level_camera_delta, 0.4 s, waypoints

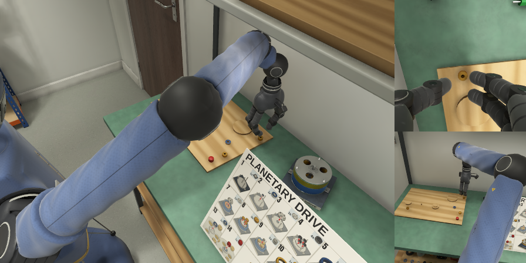R 231 768 784, 0 100 0, -92 0 -38, 26, tips 0 -25 177, 15 23 178, -15 23 178. Base. Camera 844, -1 71 71, 100 2 0

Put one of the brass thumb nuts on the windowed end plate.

R499547499500500500501t500500500i500500500m500500500 B500500500
